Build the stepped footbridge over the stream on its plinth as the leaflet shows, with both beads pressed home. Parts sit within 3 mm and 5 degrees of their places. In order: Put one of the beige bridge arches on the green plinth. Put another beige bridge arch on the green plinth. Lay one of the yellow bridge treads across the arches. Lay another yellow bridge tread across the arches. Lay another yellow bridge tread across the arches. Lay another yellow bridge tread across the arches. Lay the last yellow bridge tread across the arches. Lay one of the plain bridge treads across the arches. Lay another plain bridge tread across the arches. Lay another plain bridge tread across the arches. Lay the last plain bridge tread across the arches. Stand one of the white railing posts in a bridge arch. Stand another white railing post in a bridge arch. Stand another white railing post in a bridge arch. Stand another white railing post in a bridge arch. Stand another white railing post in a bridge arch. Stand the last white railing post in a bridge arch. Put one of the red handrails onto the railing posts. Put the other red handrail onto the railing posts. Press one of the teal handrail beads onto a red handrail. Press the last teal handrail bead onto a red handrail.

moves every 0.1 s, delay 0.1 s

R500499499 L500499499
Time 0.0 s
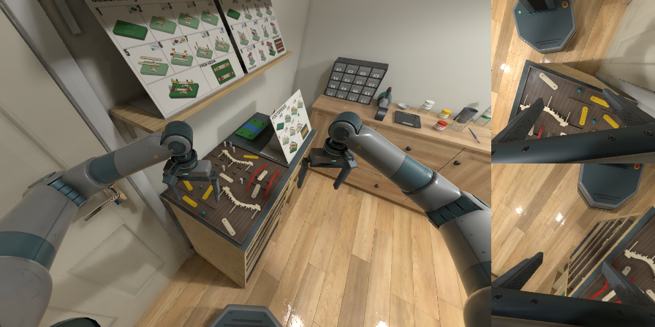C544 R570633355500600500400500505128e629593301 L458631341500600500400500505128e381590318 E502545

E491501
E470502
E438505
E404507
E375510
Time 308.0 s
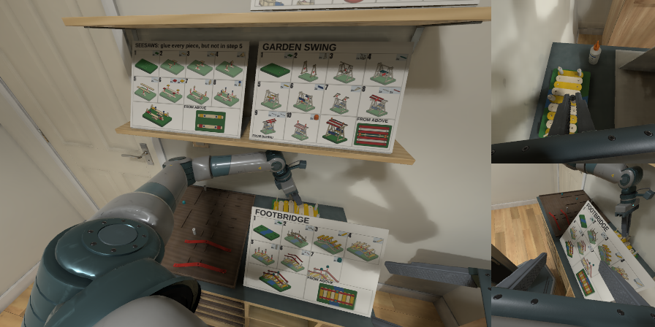C535 R566597283447571547567500574113e645595194 L560646383550587502505500400012e442593370 E542536

hold
hold
hold
hold
hold
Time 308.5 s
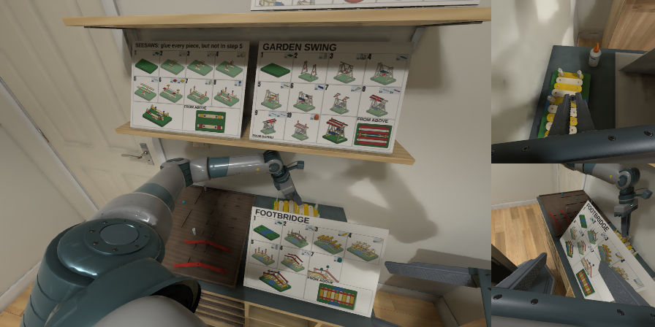C535 R566597283447571547567500574113e645595194 L561647383553585502505500400012e440594370 E542536

L499500499
L499501499
hold
L500501499
L500501499
L500502499
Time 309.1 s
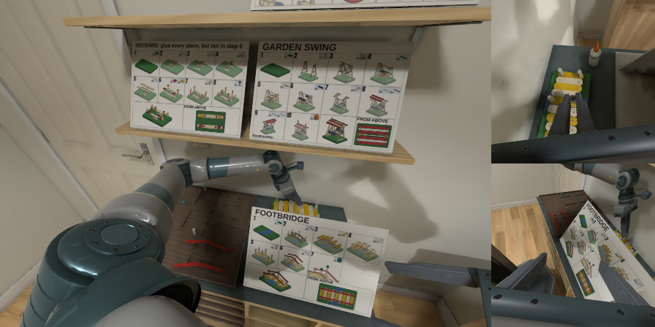C535 R566597283447571547567500574113e645595194 L561648383553585502505500400012e440594370 E542536

L500502499
L500502499
hold
hold
hold
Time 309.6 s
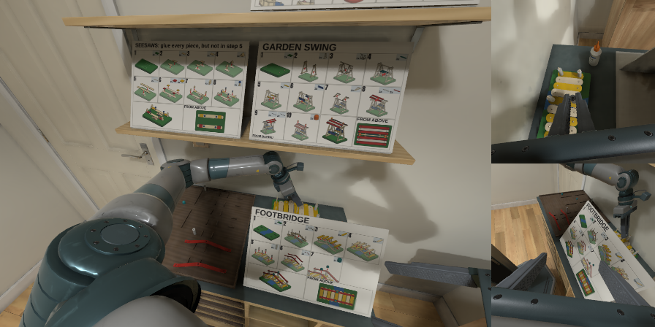C535 R566597283447571547567500574113e645595194 L561649383553585502505500400012e441594369 E542536

L499500498
L499501498
L499504499
L499506499
L499509499
L499510499
L499512499
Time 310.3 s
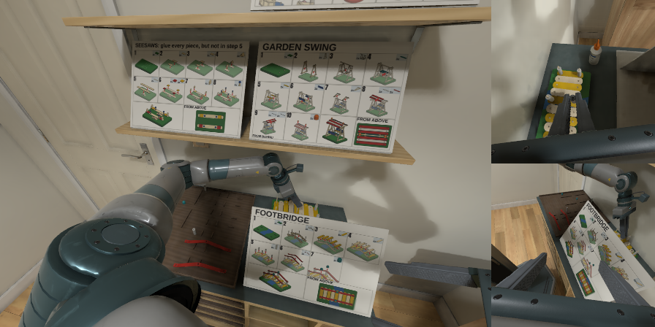C535 R566597283447571547567500574113e645595194 L561651383553585502505500400012e440596369 E542536

L499512499
L499512499
L500511499
L500509498
L500507498
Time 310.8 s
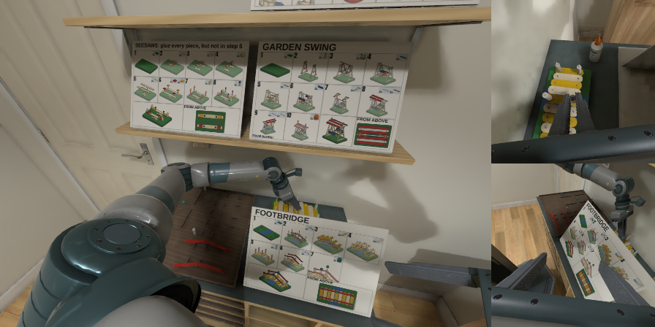C535 R566597283447571547567500574113e645595194 L561656383553585502505499400012e440598368 E542536

L499505499
L499503500
L499502500
hold
hold
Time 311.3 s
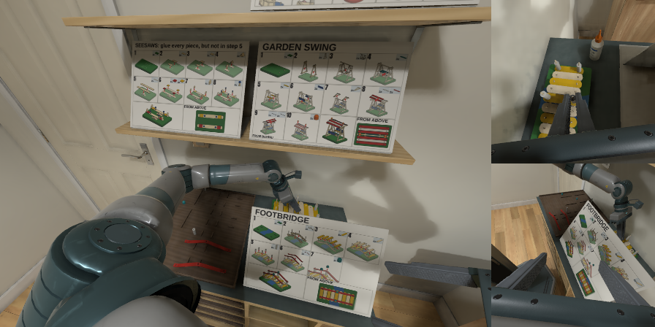C535 R566597283447571547567500574113e645595194 L560658383553585502505500400012e440599368 E542536

hold
L500499499501500500513
hold
hold
hold
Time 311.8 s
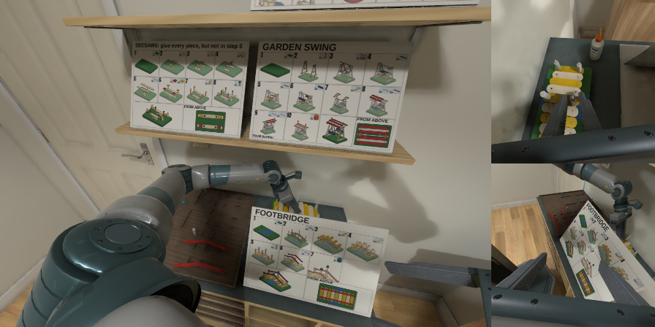C535 R566597283447571547567500574113e645595194 L561658383553585503505500400025e441599367 E542536

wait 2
L499497499
L499491499
L499482500
L494473500
L488469500
L481474501
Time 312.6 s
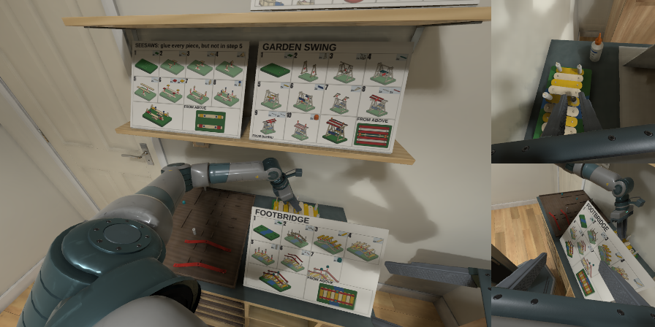C535 R566597283447571547567500574113e645595194 L560654383553585503505500400025e440597368 E542536

L477484502
L481493502
L488497501
hold
hold
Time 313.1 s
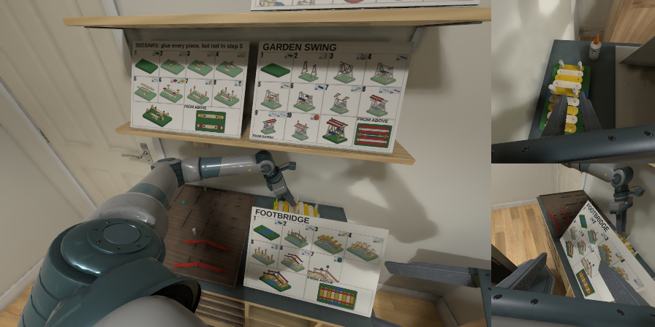C535 R566597283447571547567500574113e645595194 L553648384553585503505500400025e433593369 E542536

hold
hold
L491501502500499500500e495495500
L481503506500498501500
L466506511500496502500
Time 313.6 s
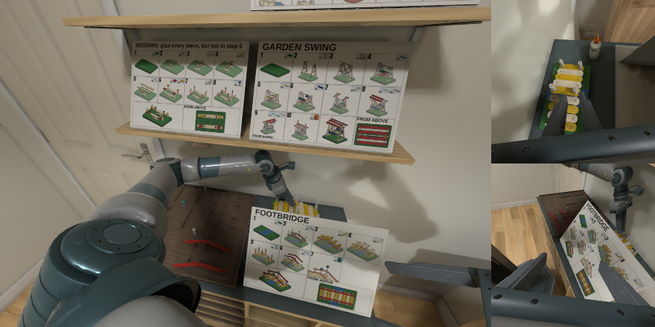C535 R566597283447571547567500574113e645595194 L552648384553585503505500400025e432592369 E542536

L456508515499494502500
L446511519499492502500
L441513521500490502500
L439513522500487502500
L438512522500483502500
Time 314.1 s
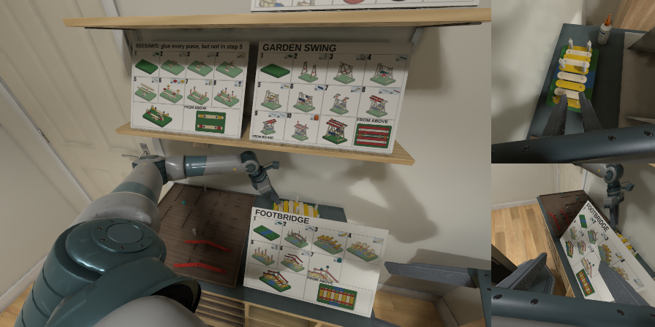C535 R566598283447571547567500574113e645596194 L535652391551586507514500401025e419588366 E542536

L437511523500481501500
L436511524500480500500
L435510523500480500500
L435509523500479500500
L435508521500479500500
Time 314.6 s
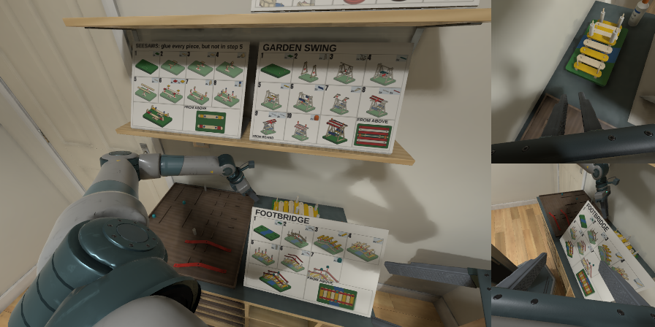C535 R566598283447571547567500574113e645596194 L508658402546587520541500409025e398577358 E542536

L435508521501479501500
L435508523501479501500
L435507526501478501500
L436506530500478500500
L437505532500477500500
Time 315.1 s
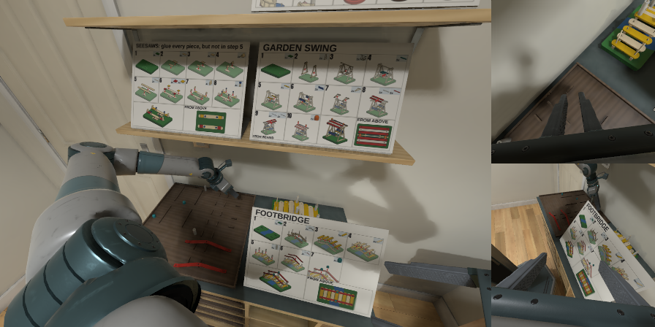C535 R566598283447571547567500574113e645596194 L484661411539587532563500423025e390568353 E542536

L438504534500477500500
L439504533500477500500
L442504532501480501500
L447505530501483501500
L456504527501488501500
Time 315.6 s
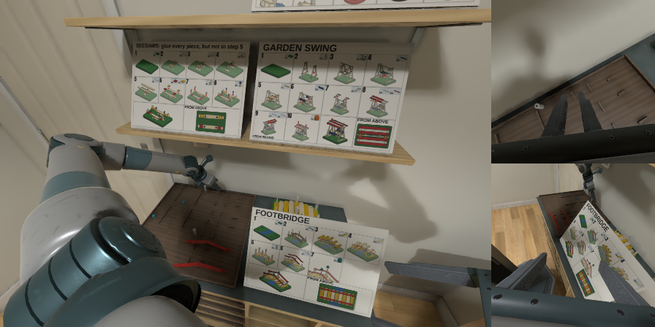C535 R566598283447571547567500574113e645596194 L458664426526587542585500448025e385560350 E542536

L464504523500492500500
L473503518
L479502514
L485501510
L488501507
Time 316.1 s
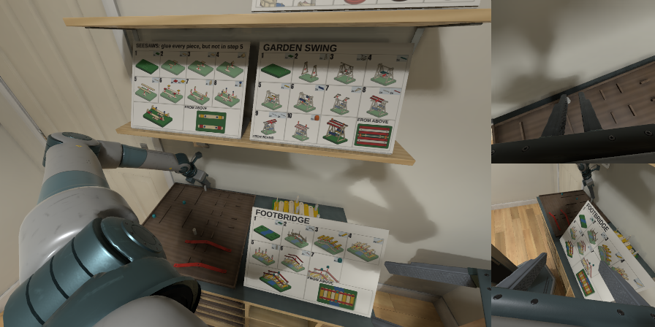C535 R566598283447571547567500574113e645596194 L445666434522587544590500456025e385560350 E542536

hold
hold
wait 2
L500498499
hold
L500502499
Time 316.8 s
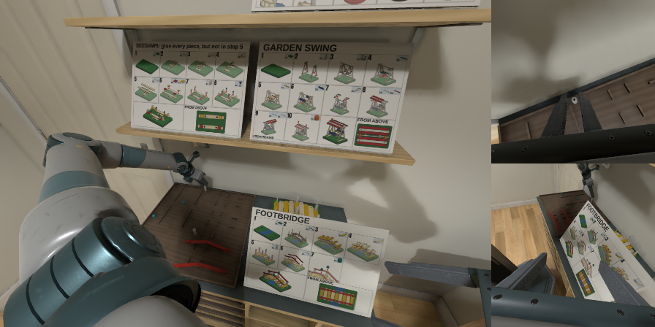C535 R566598283447571547567500574113e645596194 L442666437522587545590500456025e385560350 E542536

L501508500
L502514500
L502516500
L501514500
L501511499
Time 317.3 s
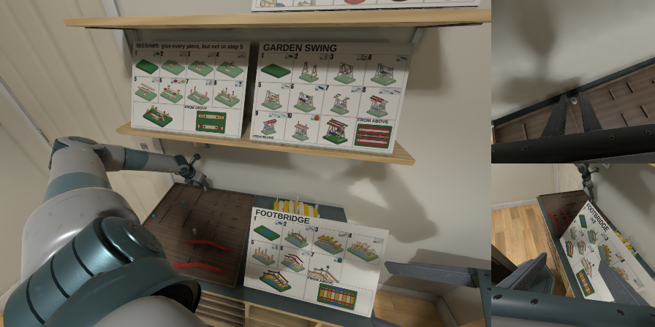C535 R566598283447571547567500574113e645596194 L443672437522587544590500456025e386564351 E542536

L500507499
L500505498
L500503498
hold
L500500499
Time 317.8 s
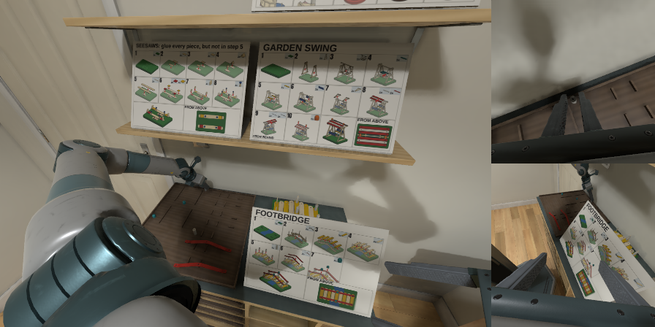C535 R566598283447571547567500574113e645596194 L443674437522587545590500456025e387566351 E542536

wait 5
L501498498
hold
hold
hold
L500498498501500500496
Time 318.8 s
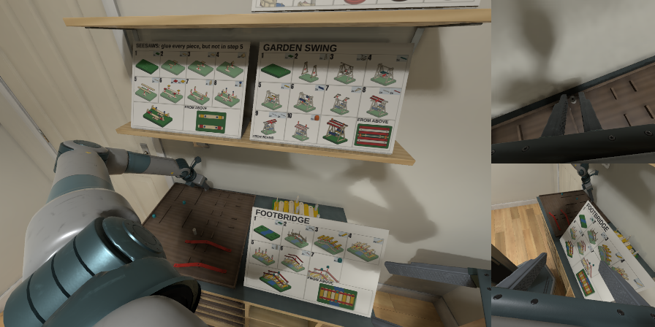C535 R566598283447571547567500574113e645596194 L443675437522587545590500456025e387566351 E542536

hold
L500498498501500500496
hold
L500498499500500500496
hold
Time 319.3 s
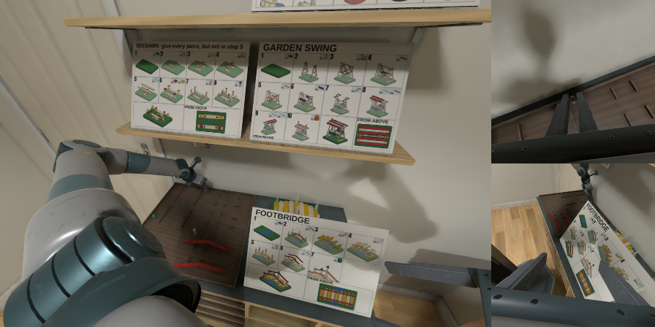C535 R566598283447571547567500574113e645596194 L443674437522586545590500456013e387566351 E542536

L500499499500500500497
hold
L500499499500500500497
hold
hold
hold
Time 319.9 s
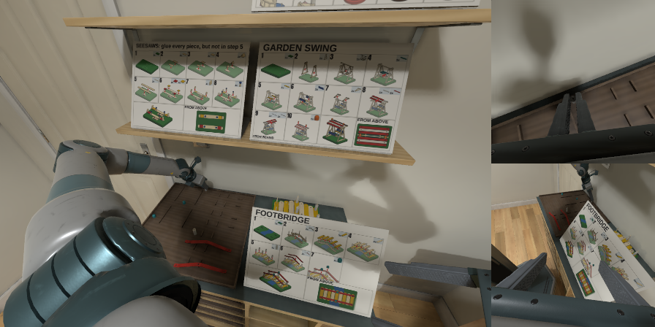C535 R566598283447571547567500574113e645596194 L443674437522586545590500456012e387566351 E542536

L501489497
L504479494
L515471488500503500500
L528470480500505500500
L543474472500508500500
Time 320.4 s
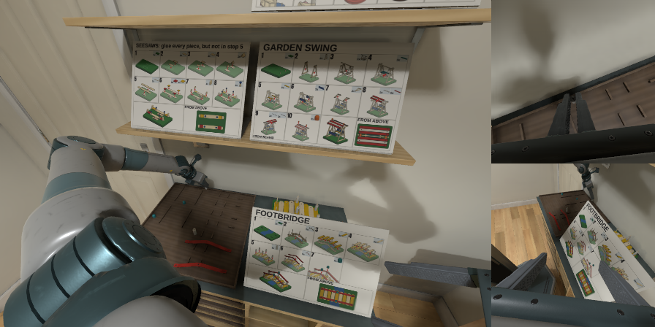C535 R566598283447571547567500574113e645596194 L447668434523587545589500454012e385561350 E542536

L552478467500510500500
L559482465500512500500
L563485466500512500500
L566486470500513500500e514520510
L567487474500513500500
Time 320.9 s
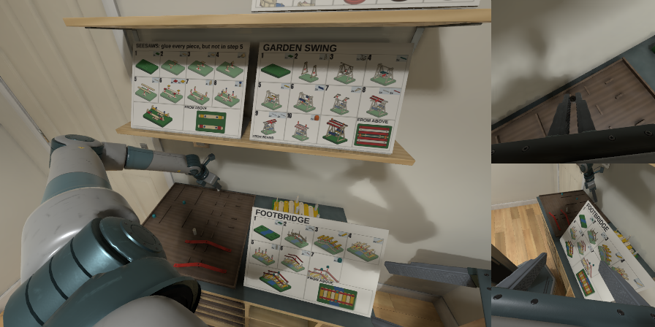C535 R566598283447571547567500574113e645596194 L470661422529587541581501441012e387563352 E542536

L569489478500513500500
L569490480499513500500
L570490482499513500500
L570489483500514500500
L570490483500514499500
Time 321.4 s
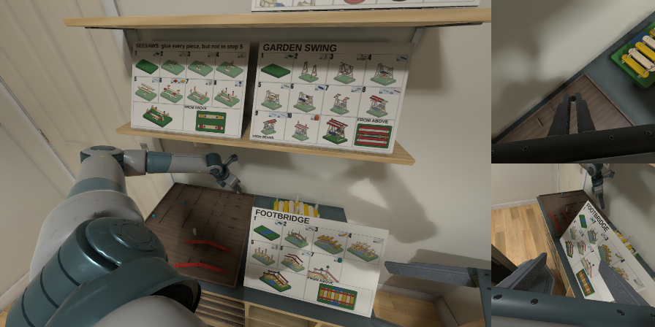C535 R566598283447571547567500574113e645596194 L494657414535587535570500429012e395573356 E542536

L570490484500513499500e544530519
L570490483500512499500
L569490483500511500500
L562493484
L553495487501505500500
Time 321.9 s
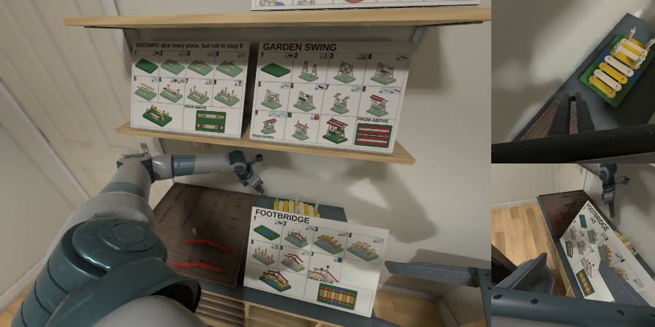C535 R566597283447571547567500574113e645595194 L522654408541587528557500418012e412585363 E542536

L542497490
L532498492
L524498494
L519499495
L515498496
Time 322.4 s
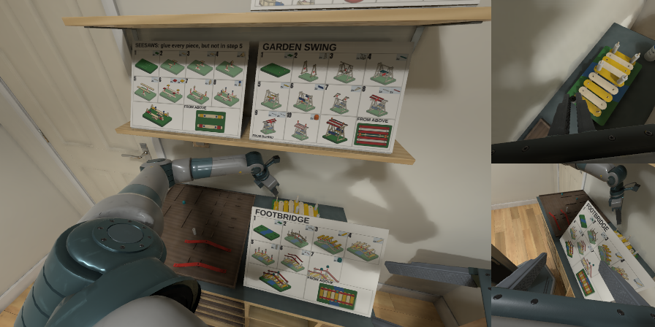C535 R566597283447571547567500574113e645595194 L537653405542587527554500416012e426592367 E542536

L511499497
L506499498
hold
hold
hold
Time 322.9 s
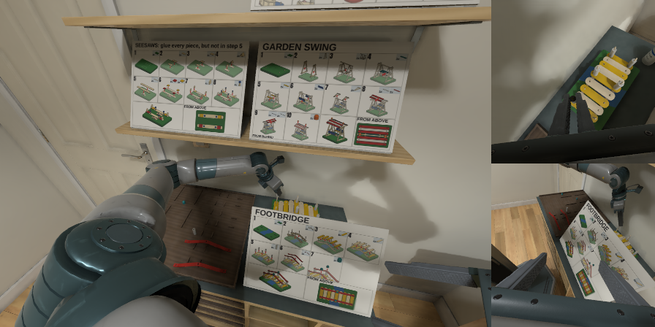C535 R566597283447571547567500574113e645595194 L541653404542587527554500416012e430594367 E542536

L500500500
L500501500
hold
L499501499
hold
hold
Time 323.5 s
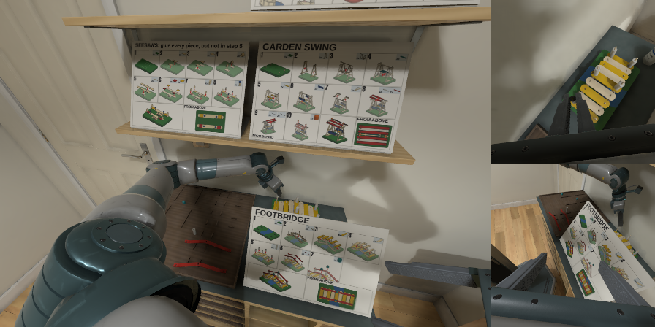C535 R566597283447571547567500574113e645595194 L541654404542587527554500416012e430594367 E542536

L500499499
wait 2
L500499500
L499500500
L499501499
L499501499
L500502499
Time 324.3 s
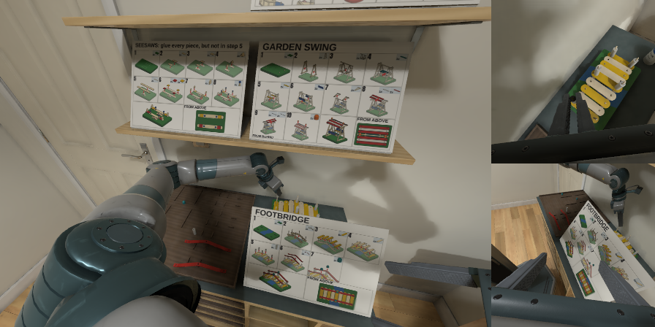C535 R566597283447571547567500574113e645595194 L541654404542587527554500416012e430594367 E542536

hold
L500502499
L500502499
hold
hold
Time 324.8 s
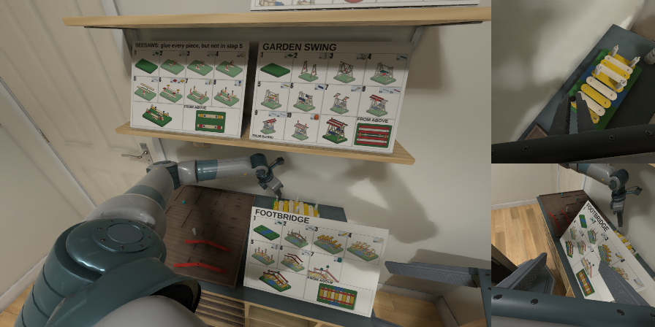C535 R566597283447571547567500574113e645595194 L541655404542587527554500416012e430594367 E542536

hold
L499501498
L499503498
L499505499
L499507499
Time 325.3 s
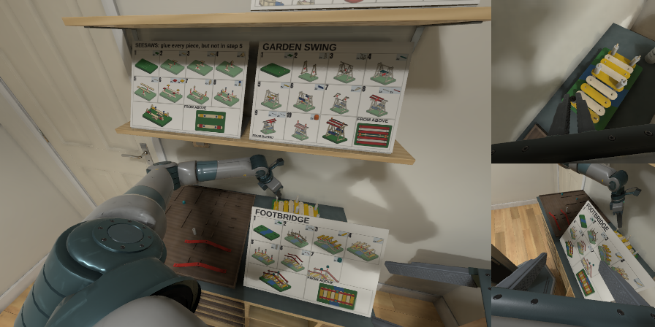C535 R566597283447571547567500574113e645595194 L541656404542587527554500416012e430595367 E542536

L500508499
L500510499
L500511500
L499512499
L500511499
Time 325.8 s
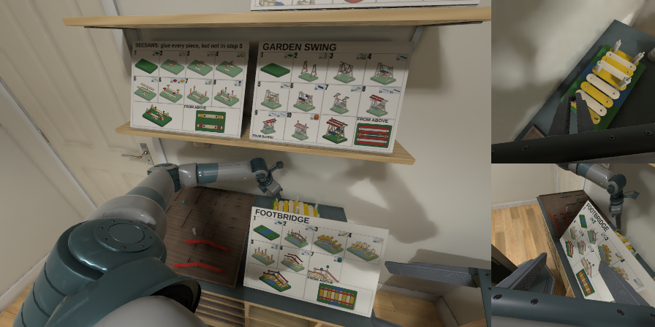C535 R566597283447571547567500574113e645595194 L541660404542587527554500416012e430597366 E542536

L500510499
L500508499
L500507499
L500505499
L500504499
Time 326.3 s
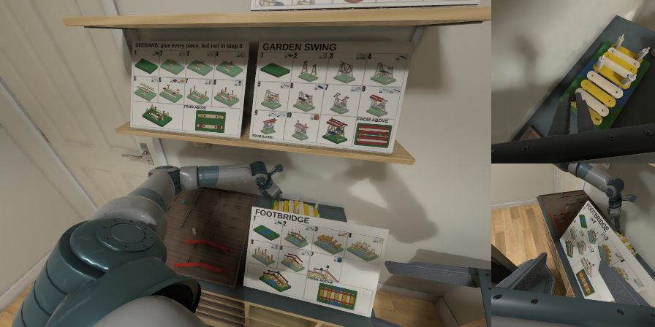C535 R566597283447571547567500574113e645595194 L541665404542587527554500416012e431599365 E542536

hold
hold
hold
hold
L499499499500500500513
hold
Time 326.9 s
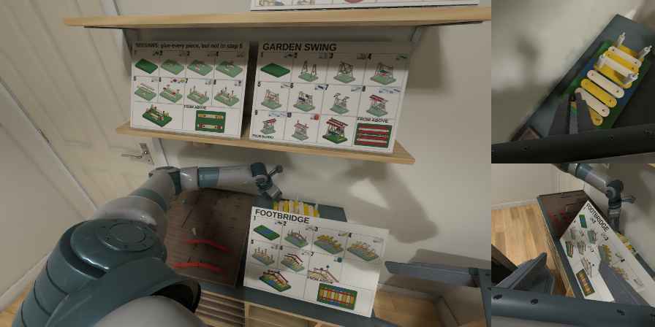C535 R566597283447571547567500574113e645595194 L541666404542587527554500416024e431599365 E542536

hold
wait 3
L500495498
L500487498
L497478497e498488505
L492471496
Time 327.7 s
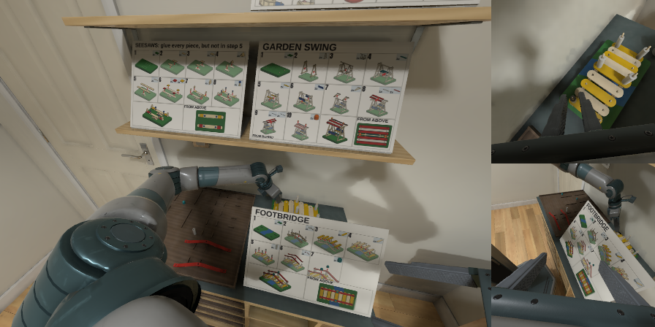C535 R566597283447571547567500574113e645595194 L541664404542587527554500416025e430598365 E542536

L484473493
L478481490
L479491489
L485497492
hold
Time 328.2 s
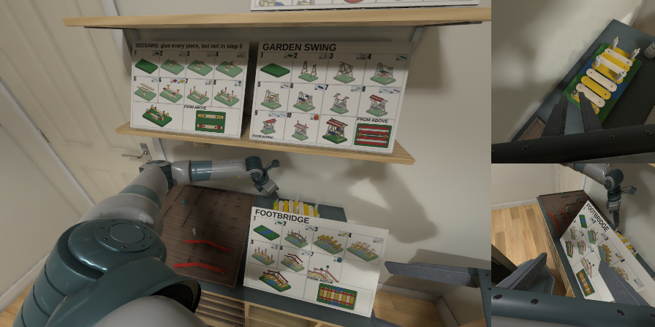C535 R566597283447571547567500574113e645595194 L535656402542587527554500416025e424593366 E542536

hold
hold
hold
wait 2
L499499499
hold
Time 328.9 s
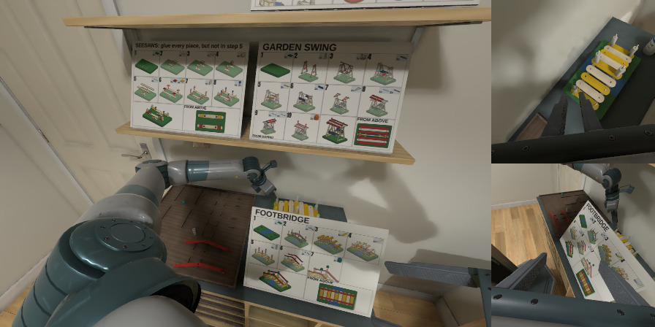C535 R566597283447571547567500574113e645595194 L533656401542587527554500416025e422592365 E542536

hold
L491499496500502501500
L482500493500506501500
L469502488499510501500
L458504484499514502500
L449504481499517502500
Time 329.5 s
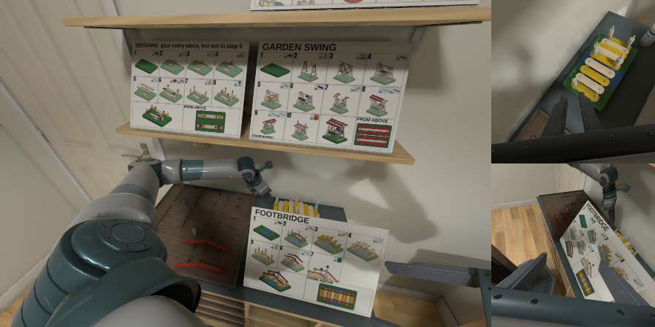C535 R566597283447571547567500574113e644595194 L527657399543587524548500412025e417590364 E542536

L444504481499519502500
L441505479499520502500
L439506477498520503500
L439506475499519503500
L439505473499518502500
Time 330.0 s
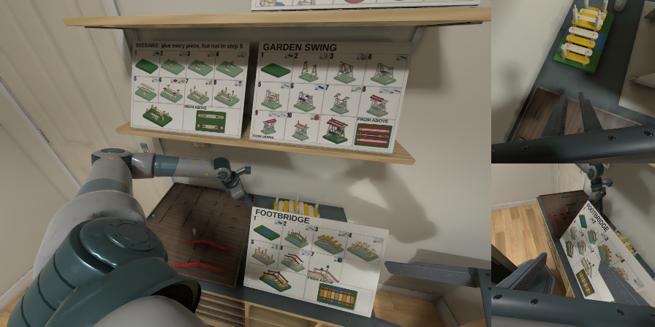C535 R566597283447571547567500574113e645595194 L505659391544589511524501403025e399577358 E542536

L438505472499516502500
L438505471499516502500
L438505469499516502500
L439504469500516502500
L438503470500516502500
